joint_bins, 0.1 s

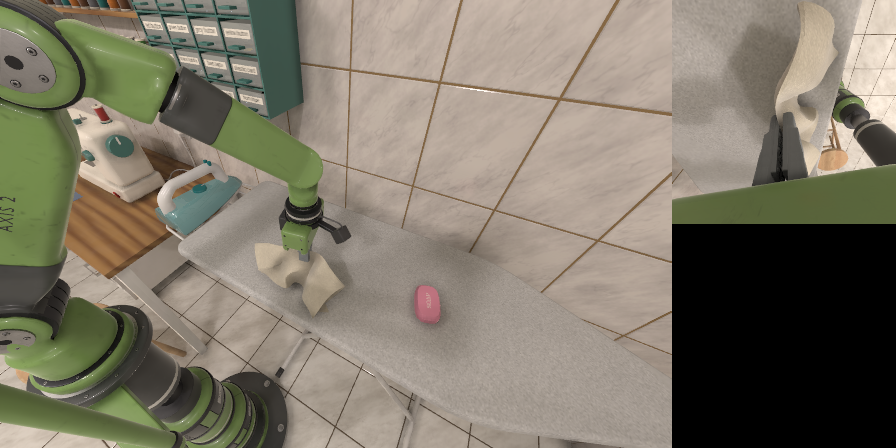R joints 34 31 102 -12 59 23, 335 -213 952, -1 7 -100, -97 -26 0, 2. Camera 71 -440 1390, 63 35 -70, 49 -87 0

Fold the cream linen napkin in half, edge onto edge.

122 138 112 114 143 127 10
